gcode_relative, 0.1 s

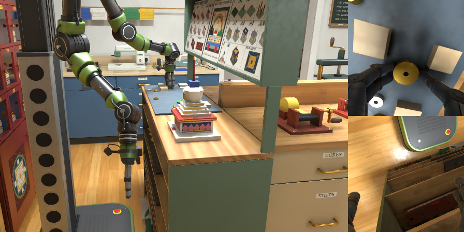R 228 -387 745, 8 20 -98, 19 96 21, 126, tips 0 -88 137, 12 87 138, -12 87 138. L 508 529 887, 0 0 -100, -17 99 0, 44, tips 0 31 145, 12 -30 146, -12 -30 146. Base. Camera 202 -1360 1277, 17 94 -30, 98 -18 1

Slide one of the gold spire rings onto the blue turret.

T2 G91 G1 X0.0 Y0.0 Z0.0 A0.0 B0.0 C0.0 S39.7
T2 M100 (thumb) 0.0 2.0 0.1
